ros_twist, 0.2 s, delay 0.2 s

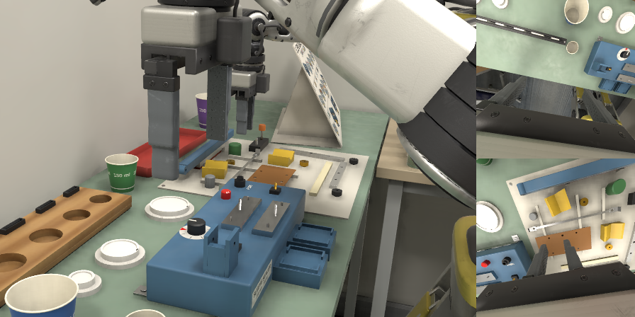R 448 -247 952, 0 0 -100, 0 -100 0, 32. L 302 394 1112, 0 0 -100, 0 -100 0, 110. Base. Camera 122 837 1261, 28 -90 -32, -95 -31 4

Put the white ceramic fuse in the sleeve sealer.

right_twist: {linear: {x: 0.036, y: -0.186, z: 0.001}, angular: {x: 0.01, y: 0.00, z: 0.05}}
right_gripper: {position: 0.032}
left_twist: {linear: {x: 0.000, y: 0.000, z: 0.000}, angular: {x: 0.00, y: 0.00, z: 0.00}}
left_gripper: {position: 0.110}
cmd_vel: {linear: {x: 0.000, y: 0.000}, angular: {z: 0.00}}
